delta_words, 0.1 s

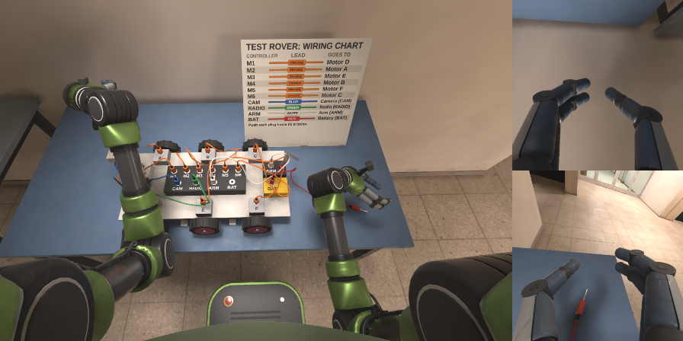R 389 705 321, 89 40 -20, -5 -34 -94, 50, tips 0 -34 146, 12 33 147, -12 33 147. L -443 481 544, -32 48 82, -94 -24 -23, 21, tips 0 20 146, 12 -19 147, -12 -19 146. Base. Head -1 60. Camera 1647, 0 87 50, 100 0 0

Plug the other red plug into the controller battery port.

R left 30 down 40 away 9 tipaway 6 cw 5 tipleft 15 close 1t500500500i500500500m500500500 L right 0 open 1i500500500m500500500 B500500500
